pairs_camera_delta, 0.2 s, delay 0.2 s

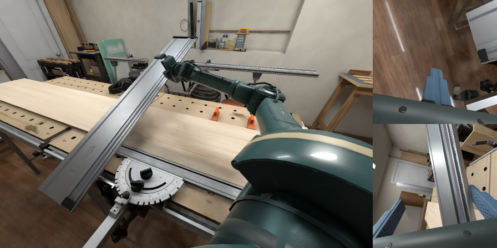R -114 -284 698, -56 -38 73, 45 60 66, 110. L -433 188 198, -23 66 72, 81 -28 51, 0. Base. Head -45 35. Camera 433, 0 -82 -58

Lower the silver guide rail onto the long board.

R: position x=+11 y=+51 z=+76 rotation rx=-8.1 ry=+2.4 rz=+4.5 grip=-1 | L: position x=+0 y=+1 z=-1 rotation rx=+0.1 ry=+0.0 rz=+0.0 | base forward=+0 left=+0 turn_left=+0.0
